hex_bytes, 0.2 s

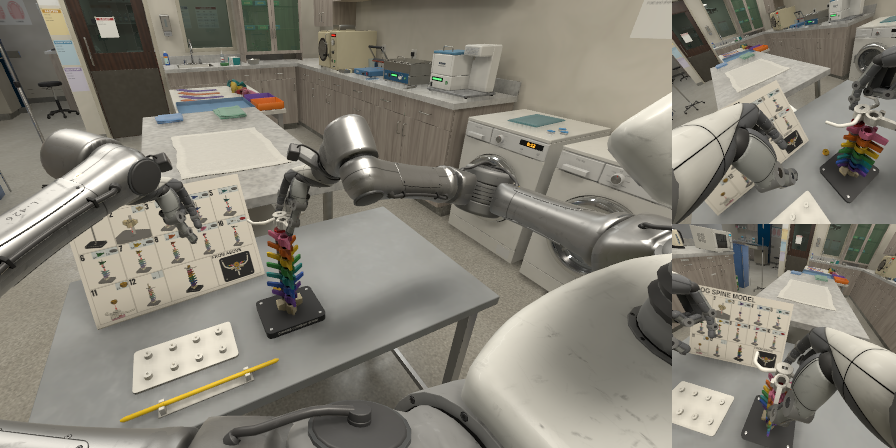R -111 350 607, -39 91 -16, -37 1 93, 43, tips 12 9 134, 16 90 136, 7 47 74, -11 44 66. L -280 347 562, 34 94 6, 19 0 -98, 20, tips 14 -25 134, 16 -76 135, 7 -46 80, -11 -43 71. Base. Camera 1394, 0 51 86, 100 0 0

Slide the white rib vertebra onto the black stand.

7FE7F880F800800800B99800800800800800800800800800800800800800800800800800800D0B800800800800800800800800800800800800800800800
